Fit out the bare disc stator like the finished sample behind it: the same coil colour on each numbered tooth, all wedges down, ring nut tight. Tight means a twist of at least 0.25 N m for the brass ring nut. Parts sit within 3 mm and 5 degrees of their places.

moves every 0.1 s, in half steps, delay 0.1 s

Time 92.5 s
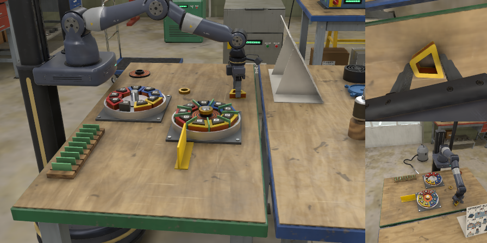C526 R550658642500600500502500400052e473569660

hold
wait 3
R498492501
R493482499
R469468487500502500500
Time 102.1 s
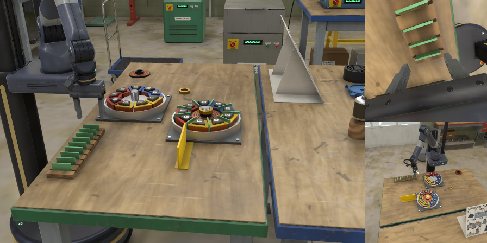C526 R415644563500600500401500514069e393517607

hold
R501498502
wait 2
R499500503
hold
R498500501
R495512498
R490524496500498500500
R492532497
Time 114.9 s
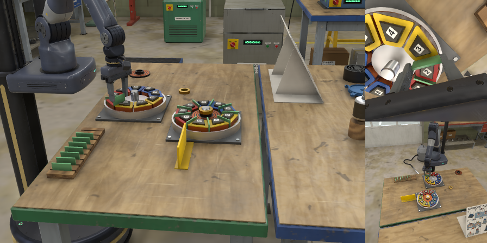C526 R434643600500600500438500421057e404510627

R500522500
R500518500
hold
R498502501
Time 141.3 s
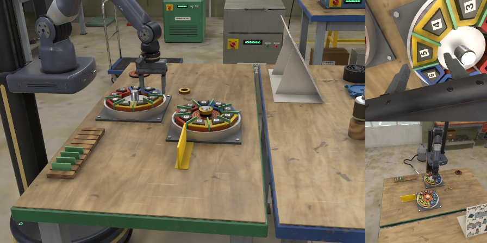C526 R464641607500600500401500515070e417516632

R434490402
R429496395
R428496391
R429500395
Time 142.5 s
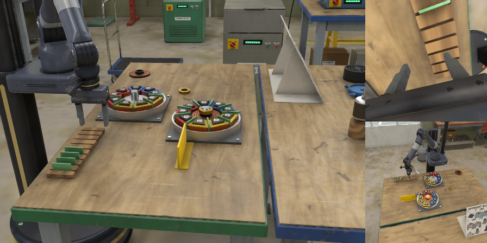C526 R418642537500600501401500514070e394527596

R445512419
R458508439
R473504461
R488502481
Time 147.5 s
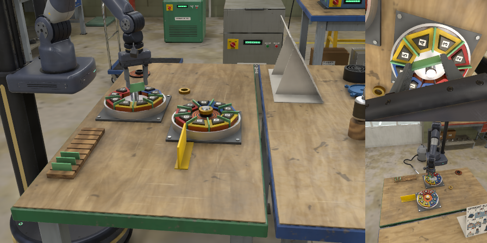C526 R455631610500600499409499458057e408508639

R545524585502482499500
R534528562502488499500
R521526537502494499500
R510514515
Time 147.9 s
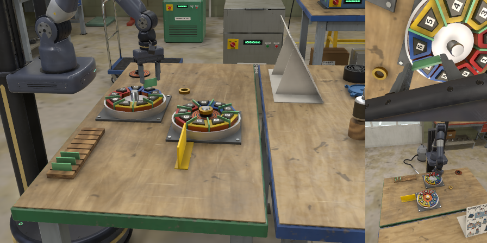C526 R464636627499600500415499448057e415511644

hold
hold
R497500499
hold
R499508498500498500500
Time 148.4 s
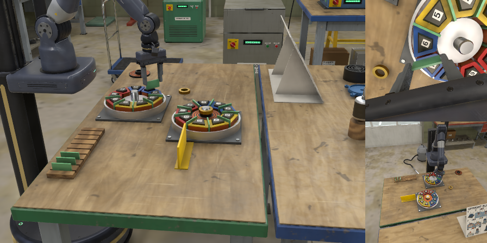C526 R465638628500600500415500448057e416512644

R500516496
R501520497
R499522498
R498524501
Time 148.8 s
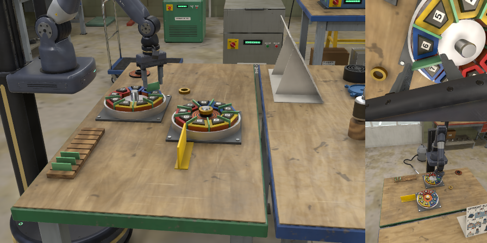C526 R465641627500600500415500447057e419514643

R498524501
R498520501
R497516499
R497510499
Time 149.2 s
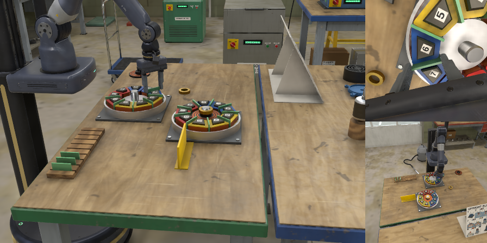C526 R465646627500600500415500447057e422517642

hold
hold
R500500500500500500514
R500498500500500500513
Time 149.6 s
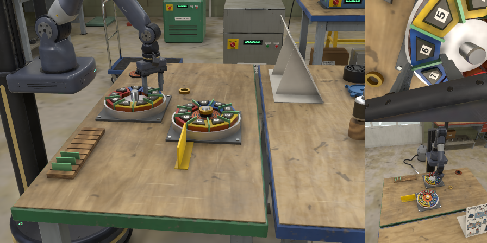C526 R465647627500600500415500447057e422517642

R498494501
R497488499
R497482499
R496478495
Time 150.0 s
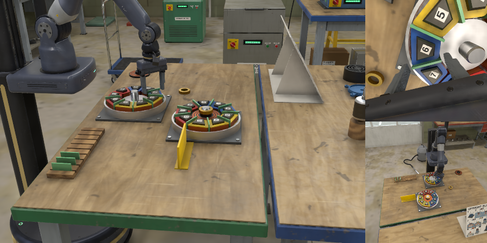C526 R465645627500600500415500447070e421516642

R483470468500506500500
R467466436500512500500
R452478407500516500500
R442492390499520498500
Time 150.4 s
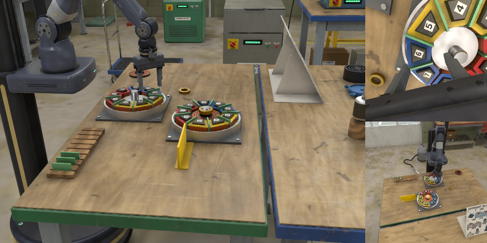C526 R460639618500600500412500452070e414512637

R438498385500520500500
R440500384498520501500
R439502382498522501500
R439502382498522501500
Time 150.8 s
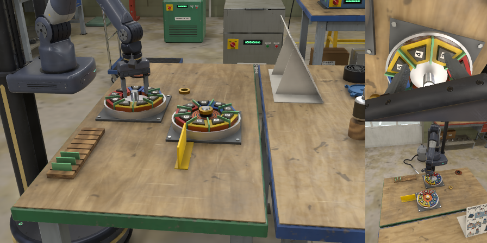C526 R447639592500600500406500466070e407513623

R440502384498520501500
R439504382498520501500
R440504384498522501500
R439506382498522501500
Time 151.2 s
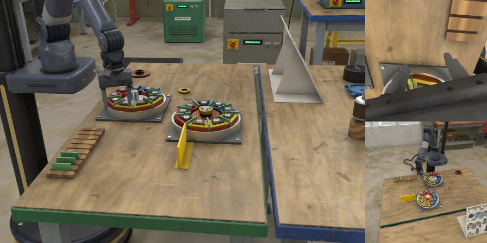C526 R434640567500600500402500481070e401518610

R440508384500520500500
R440508384500520500500
R438510380498522501500
R443510387498520501500
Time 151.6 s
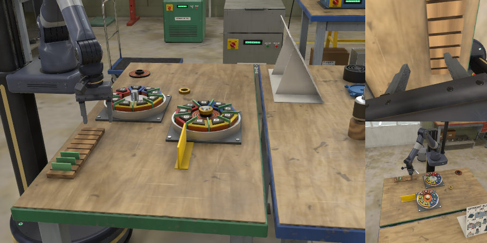C526 R421641541501600501400501497070e394527596

R446512393498520501500
R452510407498518501500
R462508429498514501500
R475504454498508501500
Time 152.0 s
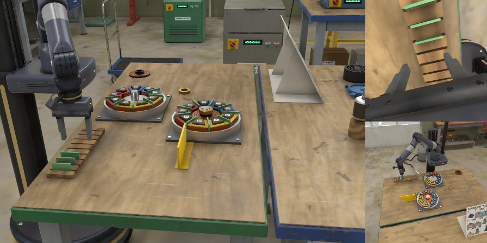C526 R410644519500600500401500512070e389538585

R490502480
R498500494
hold
hold
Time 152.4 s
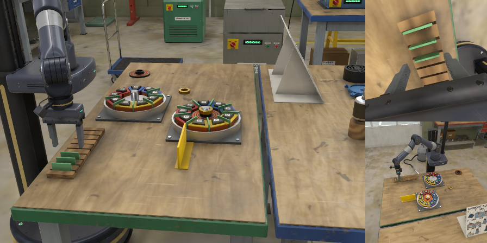C526 R408645515500600500401500514070e389540584

R499510503
R498524505500502500500
R498532505
R499530503
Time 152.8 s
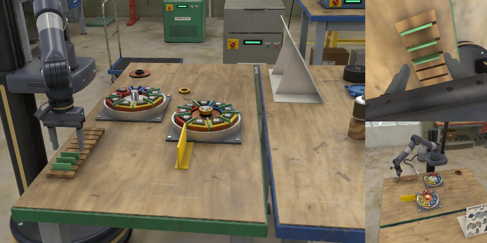C526 R407649515500600500401500515070e389542582

R499522503
R499512503
hold
hold
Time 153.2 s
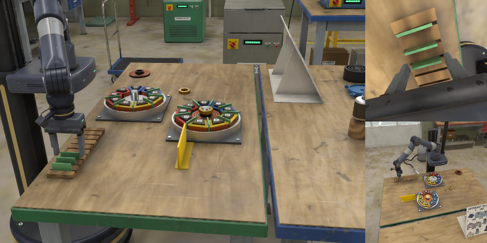C526 R407653515500600500401500515070e389544581

R500498500500500500479
hold
R499500503
hold
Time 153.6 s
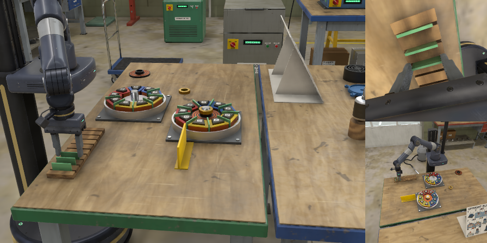C526 R407653515500600500401500515057e389544581

hold
R501500502
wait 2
R501492502
R501480502
R499464503
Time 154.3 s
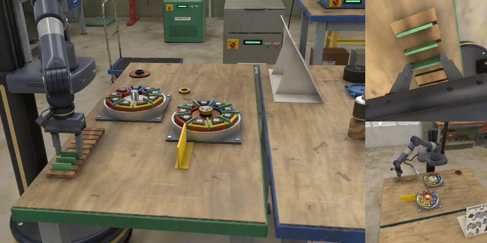C526 R407651515500600500401500515057e389543582

R500454506500498500500
R510456530500490500500
R523462562500480500500
R535470592500470500500
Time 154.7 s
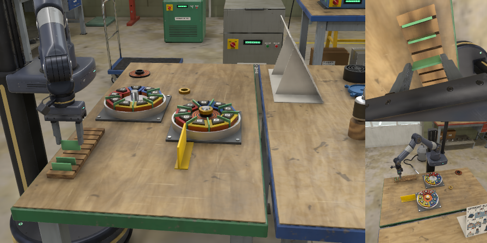C526 R410642522500600500400500507057e390534588

R540480609500464500500
R542486615500464500500
R542488615502464499500
R544486618503462501500
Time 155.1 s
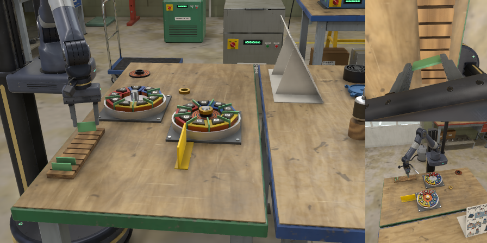C526 R419639546500600499402500480057e394521601

R544486618503460501500
R545486616502460499500
R544488614500462500500
R542488615500464500500
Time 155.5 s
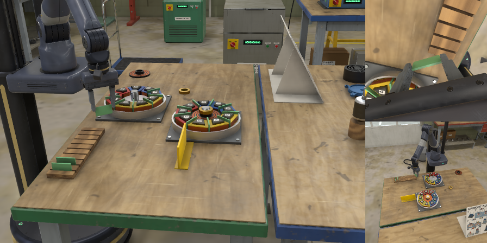C526 R429636571499600499412499452057e398513616

R543486616502462499500
R544486614502462499500
R545488616502462499500
R545490616502462499500
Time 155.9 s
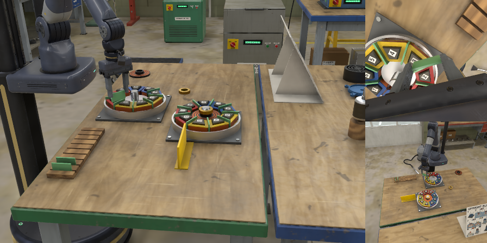C526 R438633596500600499430499429057e400507630

R543492616502462499500
R546496617502462499500
R544500614502462499500
R541508602502466499500
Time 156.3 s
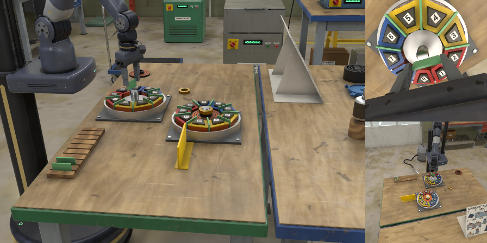C526 R448633621500600499453499412057e404505642

R535514587502470499500
R526520563502480499500
R516522539502488499500
R506516515
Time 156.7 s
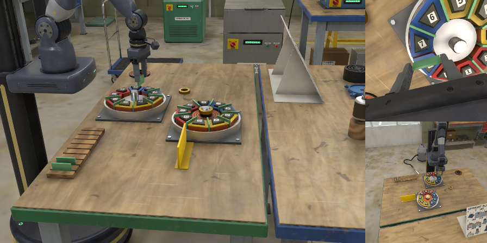C526 R454637636500600500468500405057e409507648

hold
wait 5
R499500498
hold
hold
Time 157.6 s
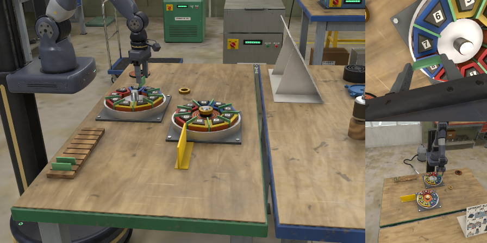C526 R454638636500600500468500405057e410507648

hold
R500506500
R500514500
R500520500
R498522501
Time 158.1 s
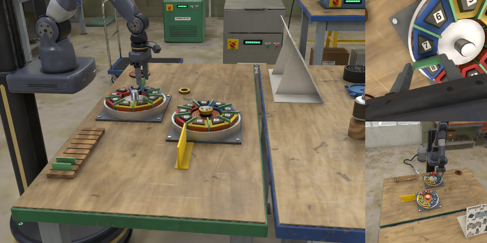C526 R454640636500600500468500405057e412508648

R498522501
R497524499
R499522498
R499518498
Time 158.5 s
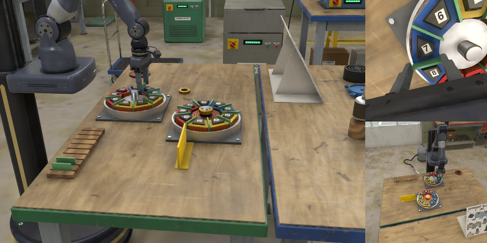C526 R454646636500600500468500405057e417512646

hold
R498502501
R498500501
hold
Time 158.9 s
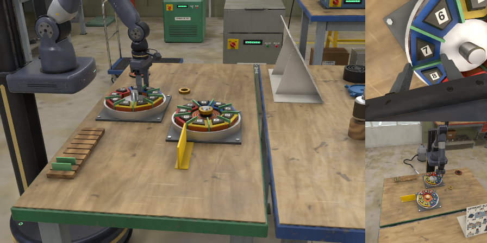C526 R454647636500600500469500405057e418512646

R498500501500500500500
hold
R497500499500500500514
R499498498500500500513
R500496500
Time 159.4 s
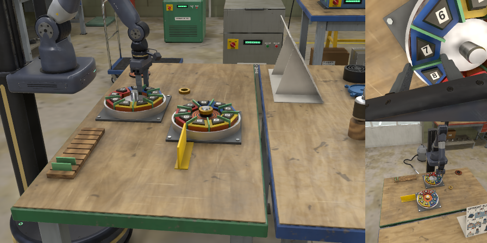C526 R454647636500600500469500405065e418512646

R500492500
R498486501
R497480499
R492474481500504500500
